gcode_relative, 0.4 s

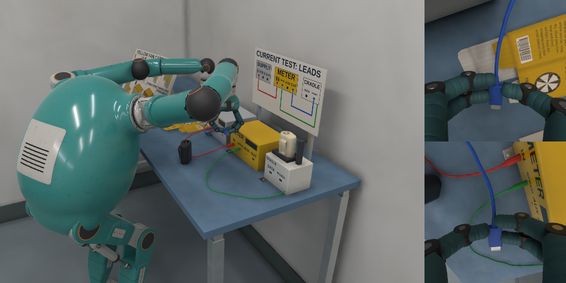R 262 -423 132, 0 0 -100, 65 -76 0, 8, tips 0 -15 129, 12 7 130, -12 13 131. L 549 -157 45, 0 0 -100, -65 76 0, 8, tips 0 15 128, 12 -8 130, -12 -13 131. Base. Camera -776 -1005 668, 77 47 -43, 53 -85 1

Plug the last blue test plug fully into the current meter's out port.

T1 G91 G1 X4.2 Y3.5 Z4.9 A0.0 B0.0 C9.3 S0.0
T2 G91 G1 X-6.0 Y0.9 Z17.2 A0.0 B0.0 C-1.7 S0.0
